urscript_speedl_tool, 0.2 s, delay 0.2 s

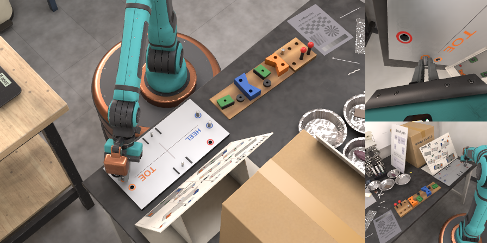R -248 1493 682, -9 83 -55, 99 0 -16, 10. Camera 1528, -3 86 51, 100 4 0

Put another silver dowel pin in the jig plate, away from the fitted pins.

speedl(in_tool([-0.002, 0.001, 0.001, 0.02, 0.00, 0.02]), a=5)
rq_move(189)
